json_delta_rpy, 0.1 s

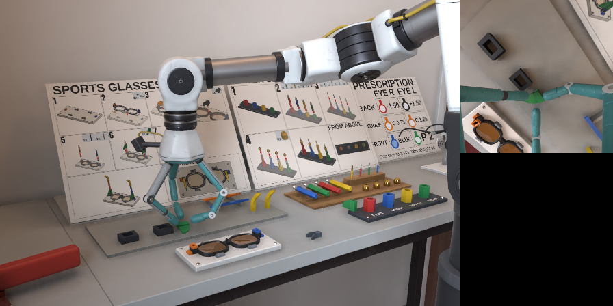R 483 186 -1, 0 0 -100, 31 -95 0, 26, tips 0 -20 167, 17 10 168, -17 10 168. Camera -278 584 369, 81 -54 -24, -55 -83 0

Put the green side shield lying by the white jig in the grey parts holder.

{"arm": {"position": {"x": 0.2, "y": 0.2, "z": 4.1}, "rotation": {"roll": 0.4, "pitch": -0.3, "yaw": -3.0}, "grip": 0.26, "thumb": {"thumb_x": 0.0, "thumb_y": -1.5, "thumb_z": 0.0}, "index": {"index_x": 1.3, "index_y": 1.2, "index_z": 0.2}, "middle": {"middle_x": -2.3, "middle_y": 1.2, "middle_z": 0.0}}}
